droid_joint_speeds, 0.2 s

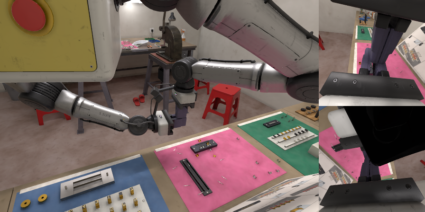R joints -28 63 -14 139 40 -82 -50, 210 -340 192, 0 0 -100, 99 15 0, 0. L joints 30 -13 -107 66 -103 -25 140, 216 -348 160, 15 -99 0, -99 -15 0, 10. Torso joints 546. Base. Camera -339 -189 554, 86 -11 -51, -10 -99 3

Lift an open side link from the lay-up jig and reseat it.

[-0.02, 0.00, 0.00, 0.00, -0.02, 0.01, 0.01, 0.84, 0.00, 0.00, 0.00, 0.00, 0.00, 0.00, 0.00, 1.00, 0.000, 0.000, 0.000, 0.00]
